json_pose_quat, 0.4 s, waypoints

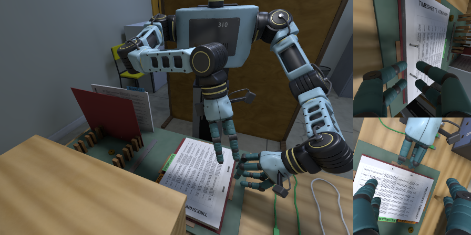R 538 69 196, 20 25 -95, 96 15 24, 112, tips 18 -66 131, 19 66 131, -19 66 131, -19 -66 131. L 539 137 77, -14 -67 -72, -15 -71 69, 14, tips 18 14 131, 19 -16 131, -19 -17 131, -19 13 131. Base. Camera 889 37 519, -79 -21 -57, -23 97 -5
{"right": {"position": [0.538, 0.069, 0.196], "rotation": [0.006, -0.633, -0.757, -0.161], "gripper": 0.112, "thumb": [0.018, -0.066, 0.131], "index": [0.019, 0.066, 0.131], "middle": [-0.019, 0.066, 0.131], "ring": [-0.019, -0.066, 0.131]}, "left": {"position": [0.539, 0.137, 0.077], "rotation": [0.369, 0.924, -0.094, -0.037], "gripper": 0.014, "thumb": [0.018, 0.014, 0.131], "index": [0.019, -0.016, 0.131], "middle": [-0.019, -0.017, 0.131], "ring": [-0.019, 0.013, 0.131]}, "base": [0.000, 0.000, 0.000]}

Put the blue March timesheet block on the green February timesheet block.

{"right": {"ring": [-0.019, -0.066, 0.130]}, "left": {"position": [0.539, 0.139, 0.087], "rotation": [0.369, 0.924, -0.095, -0.039], "gripper": 0.015, "thumb": [0.018, 0.015, 0.131], "middle": [-0.019, -0.016, 0.131], "ring": [-0.019, 0.015, 0.131]}}
